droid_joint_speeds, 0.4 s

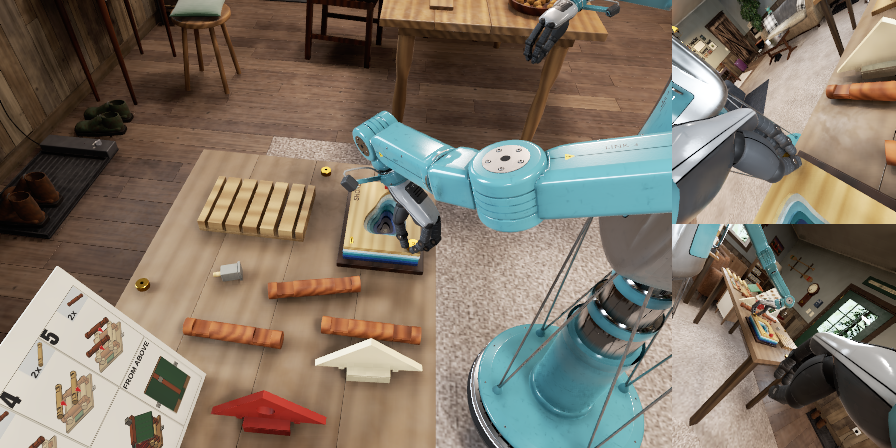R joints -33 64 39 103 123 -70 -73, 340 -413 204, 17 30 -94, 47 81 34, 12, tips 16 33 125, 21 60 126, 4 60 125. L joints 73 14 -87 51 91 -108 -153, 458 183 72, 1 1 -100, 98 -21 1, 7, tips 23 -38 123, 24 -56 125, 6 -64 128. Torso joints 360. Base. Camera 354 795 748, 27 -64 -72, -92 -40 1

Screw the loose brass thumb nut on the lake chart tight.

[0.00, 0.00, 0.00, 0.00, 0.00, 0.00, 0.00, 0.88, 0.000, 0.000, 0.000, 0.000, 0.000, 0.000, 0.000, 0.000, 0.000, -0.10, 0.15, 0.27, -0.01, 0.19, 0.15, 0.63, 0.79, -0.007, 0.032, 0.004, 0.002, -0.030, 0.004, -0.002, -0.021, -0.002, 0.000, 0.000, 0.000, 0.000]
